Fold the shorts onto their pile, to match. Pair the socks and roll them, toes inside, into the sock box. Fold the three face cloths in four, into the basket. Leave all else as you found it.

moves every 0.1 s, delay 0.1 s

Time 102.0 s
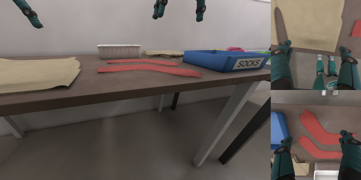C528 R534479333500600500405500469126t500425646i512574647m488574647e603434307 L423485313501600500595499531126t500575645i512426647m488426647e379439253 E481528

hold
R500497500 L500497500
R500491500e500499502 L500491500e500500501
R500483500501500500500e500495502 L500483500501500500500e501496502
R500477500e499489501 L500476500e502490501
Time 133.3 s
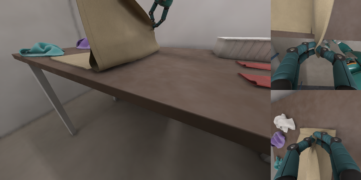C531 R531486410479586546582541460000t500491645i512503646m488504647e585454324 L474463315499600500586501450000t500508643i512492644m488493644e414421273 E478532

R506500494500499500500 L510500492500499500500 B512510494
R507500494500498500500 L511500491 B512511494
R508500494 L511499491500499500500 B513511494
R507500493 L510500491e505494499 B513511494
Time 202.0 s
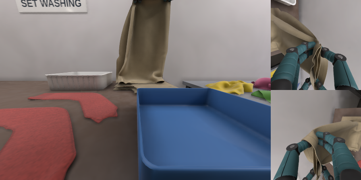C515 R540419381498562579506579439000t500493643i512508645m488507644e586422290 L504420379499561579494421561001t500510644i512491645m488492645e450415291 E500515

hold
hold
hold
hold
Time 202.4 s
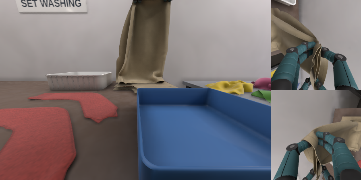C515 R540419381498562579506579438000t500493643i512508645m488507644e586422290 L504420379499561579494421561001t500510644i512491645m488492645e450415291 E500515

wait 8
R500499499 L500499499
R499496496499500499500 L499496497499501500500
R497491493498501498500 L497492493498501499500
R494486489497501498500 L494487489497500498500
R492482485497501498500 L492484485497500497500
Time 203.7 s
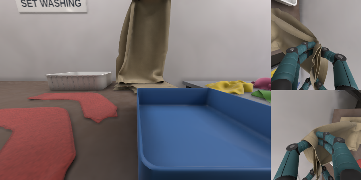C515 R539415378500564577507577436000t500493643i512508645m488507644e583420290 L503417376500564577494423564001t500510644i512491645m488492645e449413290 E500515

R492480483497500498500 L492482484497501497500
R492479483497500498500 L493482484497501498500
R493480485497501498500 L493483485497500498500
R493481486498501497500 L494484486498500498500
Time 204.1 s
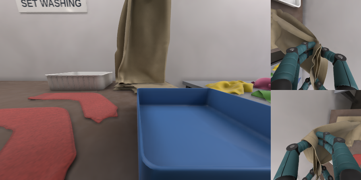C515 R535407371503567574508573433000t500493643i512508645m488507644e577414287 L500410370503567574491426567001t500510644i512491645m488492645e446409288 E500515

R494481487498501497500 L494484488498501498500
R494481487498501497500 L494484487498501498500
R495484487498501498500 L495487487498500497500
R497489487498500498500 L497491487498500497500
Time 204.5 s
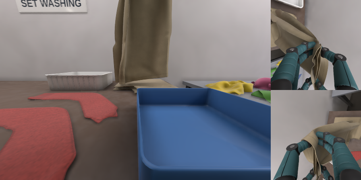C515 R533399365506570572510571430000t500493643i512508645m488507644e570408285 L497403364506569572489429569001t500510644i512491645m488492645e445406285 E500515

R499495487 L499496487
R500499486499501499500 L500499487499500500500
R501500486 L500500486499500500500
R500500485e510497494 L500501485e491495495
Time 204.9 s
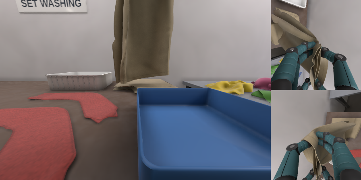C515 R533398359508571570511570429000t500493643i512508645m488507644e572407283 L497403358507570571489430571001t500510644i512491645m488492645e441405284 E500515

R500501486 L500501486
R501501487499500500500 L500501487499500500500
R501501491 L500501491
R500502494 L500502494
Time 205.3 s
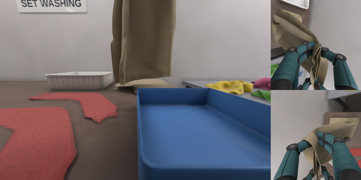C515 R533398354508571570511569429000t500493643i512508645m488507644e575406281 L497403353507571570489431571001t500510644i512491645m488492645e438404282 E500515

R500503497 L500502497
R500503499 L500503499
R501504501500500501500 L501505501
R501506501 L501506501
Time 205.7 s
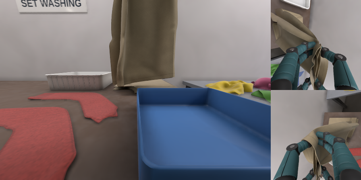C515 R533400354507571570511569429000t500493643i512508645m488507644e577407282 L497405352507571570489431571001t500510644i512491645m488492645e437404283 E500515

R501507501 L501506501500500501500
R501508501 L501506501
R502508503500500501500 L502507503501500501500
R504509505501499502500 L503507505501500502500
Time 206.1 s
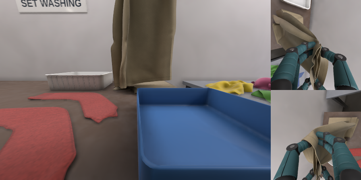C515 R533403354507571570510569429000t500493643i512508645m488507644e579409283 L498408353506571570490430571001t500510644i512491645m488492645e436405284 E500515

R506510508502499502500 L505508508502500502500
R507511511503499502500 L507508510503499502500
R507511512503500502500 L507509511502499502500
R506512512502500502500 L506508511502500502500
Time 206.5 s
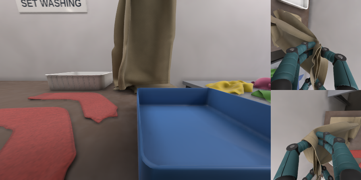C515 R536408359504569573509572431000t500493643i512508645m488507644e584413284 L500411357503569572491428569001t500510644i512491645m488492645e439407285 E500515

R506512512502499502500 L506509512503500501500
R506512513502499502500 L505510513503499501500
R505513514502499502500 L505511514502499502500
R505514515502500502500 L505511514502500502500
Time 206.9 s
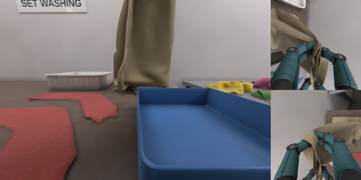C515 R538413365501567575507574433000t500493643i512508645m488507644e588417285 L502416363501566575493425566001t500510644i512491645m488492645e442409287 E500515

R505513514503500502500 L505511513503500501500
R504511512 L504509512503500501500
R503508509502499501500 L503507509502500502500
R503505506503499502500 L502504506502500502500
